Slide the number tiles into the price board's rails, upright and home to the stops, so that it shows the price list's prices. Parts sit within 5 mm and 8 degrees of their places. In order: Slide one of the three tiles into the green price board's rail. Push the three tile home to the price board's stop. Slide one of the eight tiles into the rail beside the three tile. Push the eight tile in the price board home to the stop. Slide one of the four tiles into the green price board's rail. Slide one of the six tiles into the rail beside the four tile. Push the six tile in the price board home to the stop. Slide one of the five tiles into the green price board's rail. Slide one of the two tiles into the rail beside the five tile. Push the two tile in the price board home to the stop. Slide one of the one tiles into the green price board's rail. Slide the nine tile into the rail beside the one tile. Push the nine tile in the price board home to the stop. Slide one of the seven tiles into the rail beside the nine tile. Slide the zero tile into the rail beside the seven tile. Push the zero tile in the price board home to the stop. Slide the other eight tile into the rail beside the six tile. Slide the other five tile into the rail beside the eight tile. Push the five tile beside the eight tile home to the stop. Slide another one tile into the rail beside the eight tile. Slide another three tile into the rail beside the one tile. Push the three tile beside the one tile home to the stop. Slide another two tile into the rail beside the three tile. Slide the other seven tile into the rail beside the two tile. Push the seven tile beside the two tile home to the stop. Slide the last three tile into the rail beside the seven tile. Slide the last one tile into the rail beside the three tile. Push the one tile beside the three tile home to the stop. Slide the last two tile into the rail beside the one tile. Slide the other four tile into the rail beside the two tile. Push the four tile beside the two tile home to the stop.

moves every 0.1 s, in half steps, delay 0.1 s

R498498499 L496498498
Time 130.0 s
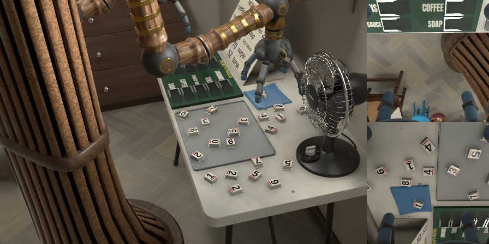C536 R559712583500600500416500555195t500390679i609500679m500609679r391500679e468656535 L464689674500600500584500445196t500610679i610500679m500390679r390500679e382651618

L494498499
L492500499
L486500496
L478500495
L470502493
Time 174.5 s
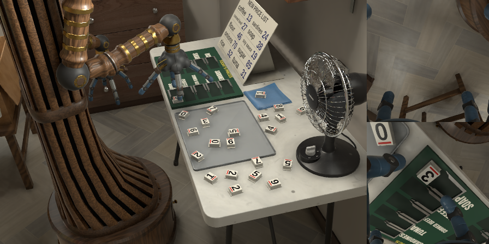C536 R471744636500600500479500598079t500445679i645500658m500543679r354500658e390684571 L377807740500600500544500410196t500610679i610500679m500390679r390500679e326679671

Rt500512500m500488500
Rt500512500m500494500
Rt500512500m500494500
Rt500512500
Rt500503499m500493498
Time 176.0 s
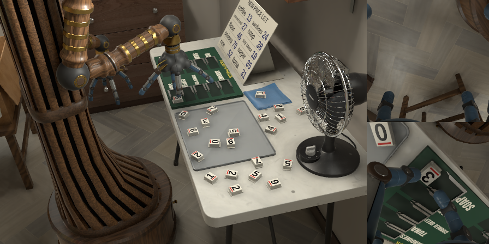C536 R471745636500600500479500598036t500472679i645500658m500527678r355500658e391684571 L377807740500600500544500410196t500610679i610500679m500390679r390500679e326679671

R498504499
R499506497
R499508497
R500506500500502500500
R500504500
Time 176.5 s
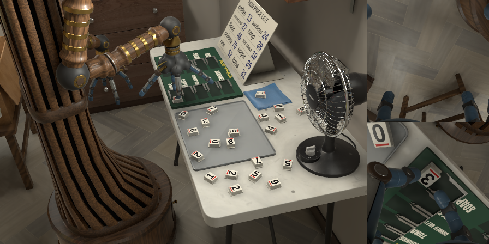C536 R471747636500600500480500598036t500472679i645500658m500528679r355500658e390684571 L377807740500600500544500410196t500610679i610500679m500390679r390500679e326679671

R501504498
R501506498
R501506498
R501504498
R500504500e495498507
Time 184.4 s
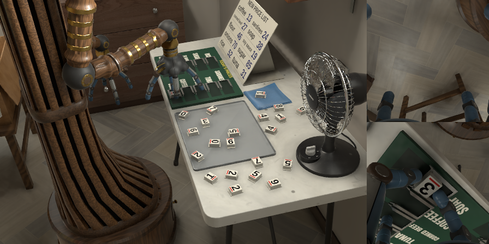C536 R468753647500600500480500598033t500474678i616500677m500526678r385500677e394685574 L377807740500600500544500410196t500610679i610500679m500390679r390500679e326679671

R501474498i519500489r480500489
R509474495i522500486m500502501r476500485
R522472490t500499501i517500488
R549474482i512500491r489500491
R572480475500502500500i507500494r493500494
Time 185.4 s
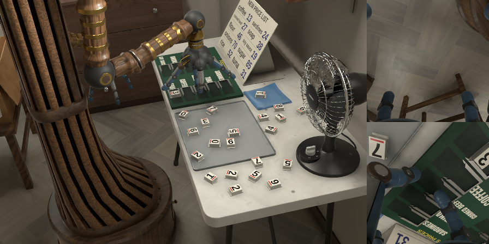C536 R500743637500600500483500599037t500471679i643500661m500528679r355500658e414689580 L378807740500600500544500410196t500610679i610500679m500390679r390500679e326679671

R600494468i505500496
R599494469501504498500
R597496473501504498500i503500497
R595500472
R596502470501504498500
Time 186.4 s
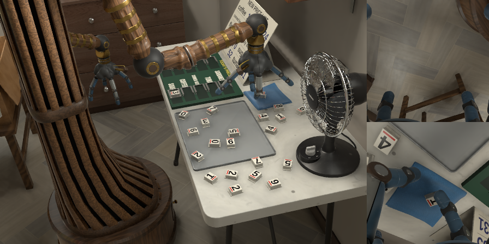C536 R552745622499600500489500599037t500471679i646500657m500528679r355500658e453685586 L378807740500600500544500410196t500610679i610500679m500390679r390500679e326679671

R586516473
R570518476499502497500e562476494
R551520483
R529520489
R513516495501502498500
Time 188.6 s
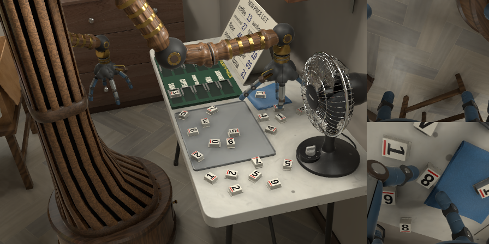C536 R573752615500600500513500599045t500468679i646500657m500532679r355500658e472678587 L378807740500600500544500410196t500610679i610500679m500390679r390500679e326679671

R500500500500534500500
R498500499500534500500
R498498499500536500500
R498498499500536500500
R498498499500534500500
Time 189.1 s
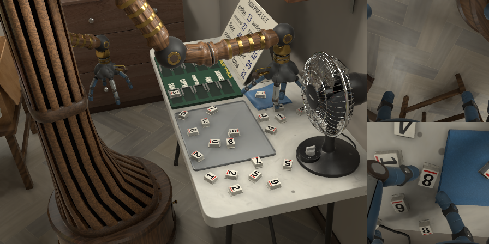C536 R573752615500600500546500589045t500468679i646500657m500532679r355500658e472678588 L378807740500600500544500410196t500610679i610500679m500390679r390500679e326679671

R498500499500534500500
R500500500500534500500
R500500500500534500500
R498498499500534500500
R498500499500536500500
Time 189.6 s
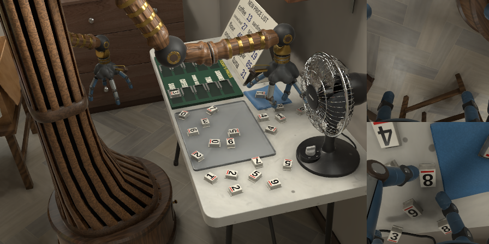C536 R573753615500600500573500569045t500468679i646500657m500532679r355500658e472678589 L378807740500600500544500410196t500610679i610500679m500390679r390500679e326679671

R498500499500536500500
R498500499500534500500
R498498499500534500500
R499498497500534500500
R499498497501534498500
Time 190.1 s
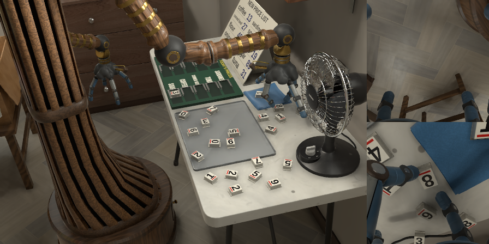C536 R573753615500600500590500543045t500468679i646500657m500532679r355500658e472678590 L378807740500600500544500410196t500610679i610500679m500390679r390500679e326679671

R498500499501534498500
R498500499500532500500
R498500499500526500500
R498498499500518500500
R497498497500514500500
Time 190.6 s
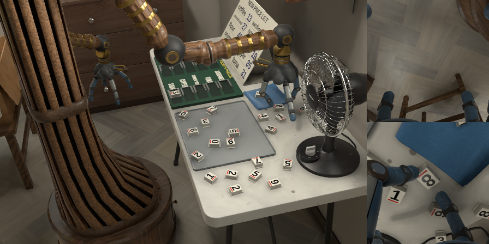C536 R573753615500600500599500515045t500468679i646500657m500532679r355500658e471678591 L378807740500600500544500410196t500610679i610500679m500390679r390500679e326679671

R499498497500510500500
R498500499
hold
R498498499500500500500
R498498499
hold
R498502499
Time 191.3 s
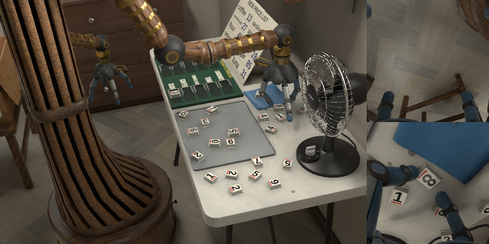C536 R573753615500600500600500509045t500468679i646500657m500532679r355500658e471678592 L378807740500600500544500410196t500610679i610500679m500390679r390500679e326679671

R497508501
R497510501
R497510501
R497512501500502500500
R497512501
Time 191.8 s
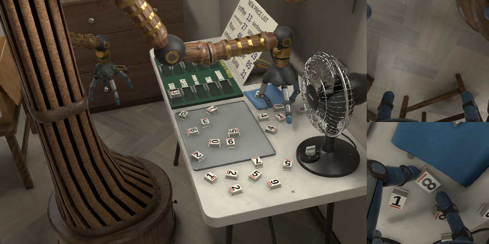C536 R573756615500600500600500508045t500468679i646500657m500532679r355500658e472678592 L378807740500600500544500410196t500610679i610500679m500390679r390500679e326679671

R498510499
R498508499
R498504499
hold
hold
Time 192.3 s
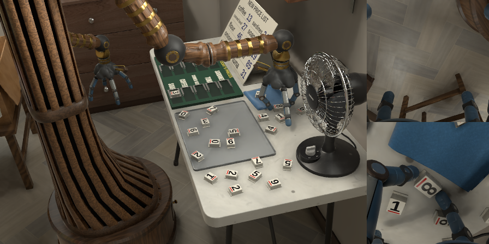C536 R573759615500600500600500508045t500468679i646500657m500532679r355500658e472678592 L378807740500600500544500410196t500610679i610500679m500390679r390500679e326679671

Rt500506500m500494500
hold
Rt500506500
Rt500506500m500494500
Rt500501499m500498499
Rt500512493i496500503m500482490r503500502
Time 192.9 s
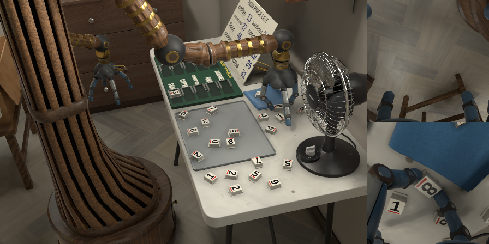C536 R573758615500600500600500508033t500475680i646500657m500527680r355500658e472678592 L378807740500600500544500410196t500610679i610500679m500390679r390500679e326679671

Rt500523485i493500506m500466477r508500506
Rt500532479i492500506m500456468
Ri492500506m500458469r508500506
Rt500530481i492500506r508500506
Rt500529481i492500505m501457469r508500505
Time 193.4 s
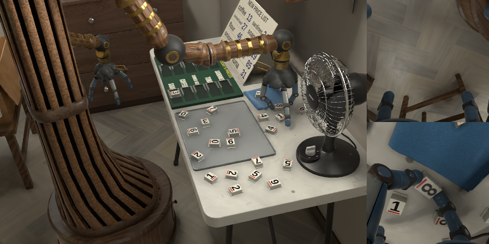C536 R573759615500600500600500508029t500477678i636500665m499525678r365500666e472678592 L378807740500600500544500410196t500610679i610500679m500390679r390500679e326679671

Ri492500505r508500505
Ri492500505r508500505
Ri508500493r492500493
Ri509500493r491500493
hold
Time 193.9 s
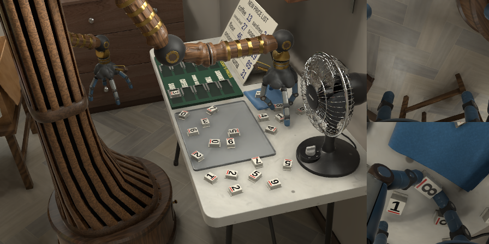C536 R573759615500600500600500508029t500477678i631500668m500525678r369500668e472678592 L378807740500600500544500410196t500610679i610500679m500390679r390500679e326679671

Ri506500495r493500495
hold
hold
hold
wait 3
R498492499
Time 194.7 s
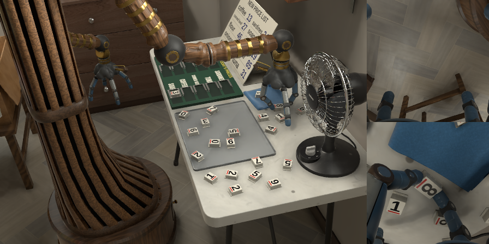C536 R573759615500600500600500508029t500477678i640500661m500525678r360500661e472678592 L378807740500600500544500410196t500610679i610500679m500390679r390500679e326679671

R498484499
R497476501
R496472500
R481470503
R464470506500498500500
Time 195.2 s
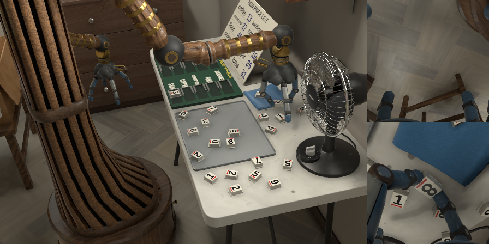C536 R571752616500600500600500508029t500477678i640500661m500525678r360500661e469679592 L378807740500600500544500410196t500610679i610500679m500390679r390500679e326679671

R443474510
R426478513500498500500
R411484518500496500500
R403488521499496502500
R399490521499496502500
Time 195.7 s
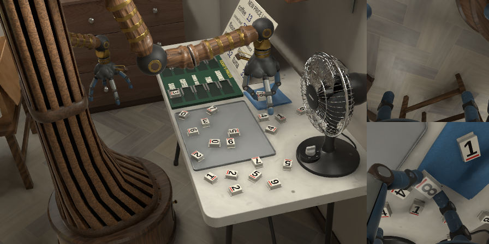C536 R551747620501600500599499511029t500477678i640500661m500525678r360500661e451686588 L377807740500600500544500410196t500610679i610500679m500390679r390500679e326679671

R401492522
R402494520501496503500
R401496517501496503500
R400500519499496502500
R401500522499496502500
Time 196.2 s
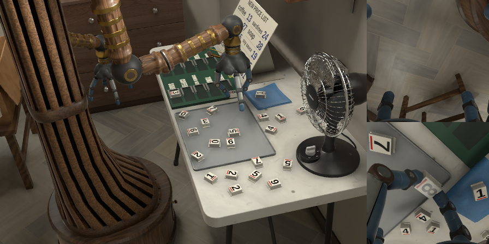C536 R524745626501600500599499514029t500477678i640500661m500525678r360500661e429689582 L378807740500600500544500410196t500610679i610500679m500390679r390500679e326679671

R401500522501496503500
R402502520501496503500
R403502521499496502500
R403502521500496500500
R402506520502496501500
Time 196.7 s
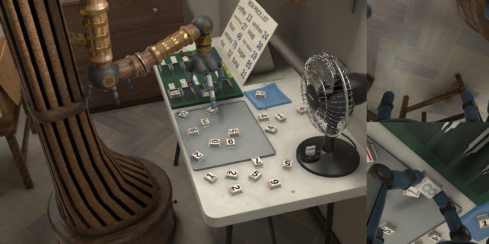C536 R496745632501600500598499518029t500477678i640500661m500525678r360500661e411688574 L378807740500600500544500410196t500610679i610500679m500390679r390500679e326679671

R403510516501496503500
R408512516
R417516516500496500500
R437518514
R459520508
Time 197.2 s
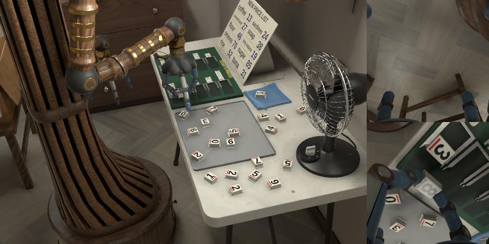C536 R473749636501600500598499521029t500477678i640500661m500525678r360500661e397685566 L377807740500600500544500410196t500610679i610500679m500390679r390500679e326679671

R481520504
R496518500
hold
R501502498
hold
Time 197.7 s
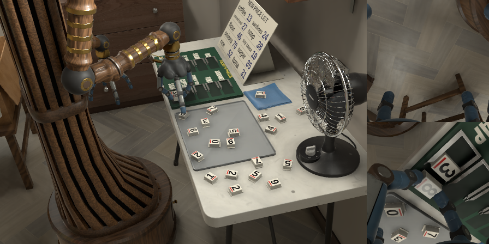C536 R471753637501600500598499521029t500477678i640500661m500525678r360500661e396685565 L377807740500600500544500410196t500610679i610500679m500390679r390500679e326679671

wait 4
R501500498
hold
hold
R498502499
R495504502
R495506502
R497506501
R497506501
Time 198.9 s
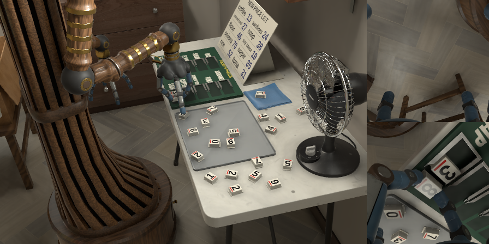C536 R470754638500600500598500521029t500477678i640500661m500525678r360500661e396685565 L377807740500600500544500410196t500610679i610500679m500390679r390500679e326679671

R498506499
hold
hold
Rt500522487m500466479
Rt500508496m500487494
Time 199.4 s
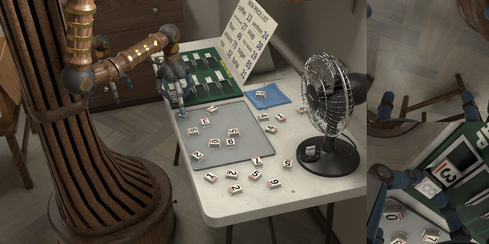C536 R470755638501600500598499521029t500477678i640500661m500525678r360500661e395685565 L377807740500600500544500410196t500610679i610500679m500390679r390500679e326679671

Rt500499500m500501500
Rt500499500m500501500
Rt500499500m500502500
Rt500498499m500502499
Rt500495500i501500500m500504500r499500499
Rt500494500i502500500m500505500r497500498
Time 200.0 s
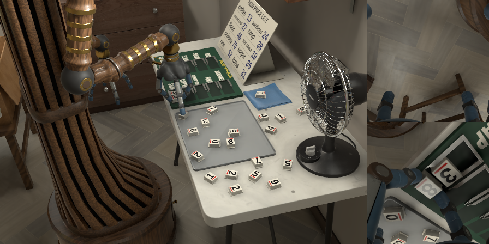C536 R470755638500600500598500521036t500473678i640500661m500528678r360500661e395685565 L377807740500600500544500410196t500610679i610500679m500390679r390500679e326679671

Ri501500500m500503501r498500499
Ri502500499r499500500
Ri503500498m500501500r499500500
Rt500500501r498500499
Ri502500498m500501500r497500498
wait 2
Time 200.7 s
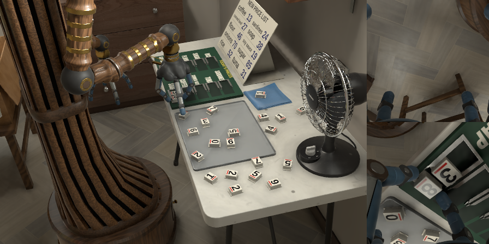C536 R470755638501600500598500521045t500468679i645500658m500532679r354500658e395685565 L377807740500600500544500410196t500610679i610500679m500390679r390500679e326679671

R501498494
R504498486
R506498472
R507496464i500500501
R507498470
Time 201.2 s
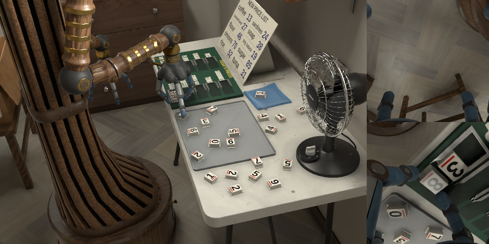C536 R471754633500600500598500521045t500468679i646500657m500532679r354500657e393684563 L377807740500600500544500410196t500610679i610500679m500390679r390500679e326679671

R504500480i500500501
R502498490
hold
Ri501500499
hold
Rt500503500m500498500
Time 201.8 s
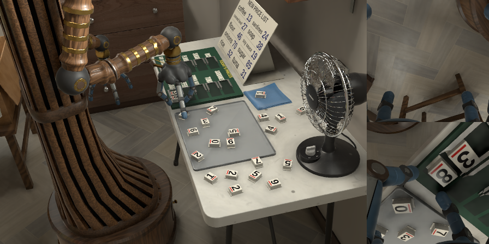C536 R472754630500600500598500521045t500468679i644500659m500532679r354500657e392683563 L377807740500600500544500410196t500610679i610500679m500390679r390500679e326679671

Rt500509500m500492500
Rt500513500m500488500
Rt500513500m500488500
Rt500512500m500487500
Rt500506500m500494500
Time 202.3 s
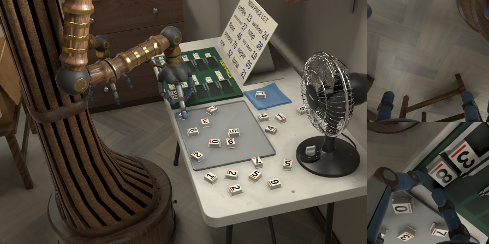C536 R472754630500600500598500521020t500482679i644500659m500521679r354500657e392683563 L377807740500600500544500410196t500610679i610500679m500390679r390500679e326679671

Rt500504499m500494499
Rt500504498m500495497
R500500500t500509495i499500501m500487493r504500504
R498500504t500501499i501500498m500498499r501500500
R498500510t500505497i499500501m500491496r503500503
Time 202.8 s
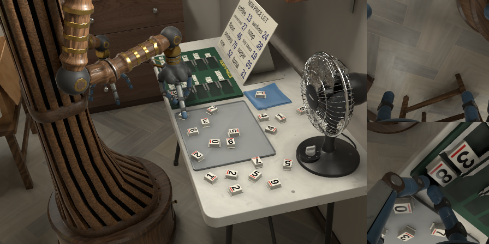C536 R472754631501600500598500521000t500492676i644500660m500509675r356500660e392684563 L377807740500600500544500410196t500610679i610500679m500390679r390500679e326679671

R496500514t500510493i496500503m500485490r506500505
R495500517t500514491i493500505m500479486r508500506
R495500517t500512492i491500507m500483488r509500507
R495500517t500510494i492500506m500485490r507500505
R495500517i492500505r503500502
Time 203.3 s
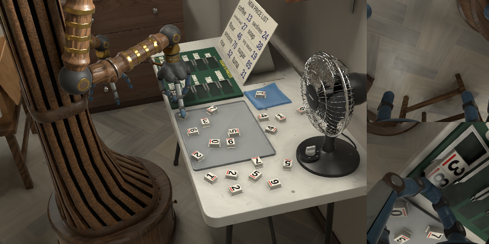C536 R470754635501600500598499521000t500493675i634500667m500507674r369500670e394684564 L377807740500600500544500410196t500610679i610500679m500390679r390500679e326679671

R496498518i492500505
R497498516i493500504r499500499
R496500514i492500505
Rm500486491
Rt500509494i495500503m500487491
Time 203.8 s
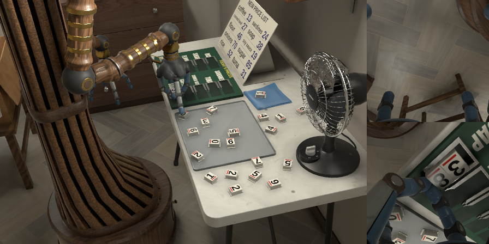C536 R470754639501600500598499521000t500493676i623500674m500507675r376500674e396685565 L377807740500600500544500410196t500610679i610500679m500390679r390500679e326679671

Ri498500501r495500497
Rt500509495m500487492
hold
R499500502i499500500
R498500505t500495503i526500482m500505504r482500486
